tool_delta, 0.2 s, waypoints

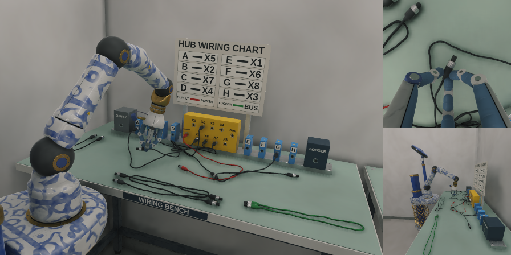R -152 477 1194, -23 97 -10, -5 9 99, 8, tips 0 -16 147, 8 9 144, -6 7 143. Base. Camera 545, 2 31 95, 100 -6 0

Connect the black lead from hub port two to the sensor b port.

R500500498500500500492t500512494i492491494m504494497
